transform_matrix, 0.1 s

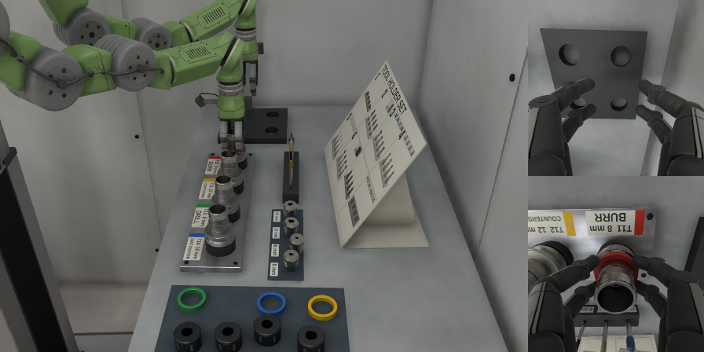R 449 249 81, 0 -1 -100, 6 100 -1, 38, tips 19 -27 146, 18 27 146, -18 27 146, -18 -26 146. L 486 523 118, 0 0 -100, 6 100 0, 52, tips 18 34 147, 18 -34 147, -18 -34 146, -18 35 147. Base. Camera 532 -1003 812, 0 83 -55, 100 -1 -3
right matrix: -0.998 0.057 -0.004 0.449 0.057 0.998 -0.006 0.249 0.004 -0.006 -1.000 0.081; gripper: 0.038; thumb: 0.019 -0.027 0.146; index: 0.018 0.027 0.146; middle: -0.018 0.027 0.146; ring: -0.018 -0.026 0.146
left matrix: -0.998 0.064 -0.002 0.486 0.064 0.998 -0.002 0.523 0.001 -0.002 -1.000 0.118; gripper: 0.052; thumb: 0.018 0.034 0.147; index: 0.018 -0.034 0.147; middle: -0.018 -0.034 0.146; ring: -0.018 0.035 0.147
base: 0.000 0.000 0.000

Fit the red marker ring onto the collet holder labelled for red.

right matrix: -0.998 0.057 0.000 0.450 0.057 0.998 -0.001 0.250 0.000 -0.001 -1.000 0.079; gripper: 0.039; thumb: 0.019 -0.028 0.146; index: 0.018 0.028 0.146; middle: -0.018 0.029 0.146; ring: -0.018 -0.027 0.146
left matrix: -0.998 0.064 -0.002 0.485 0.064 0.998 -0.002 0.523 0.001 -0.002 -1.000 0.118; index: 0.018 -0.034 0.146; ring: -0.018 0.034 0.147
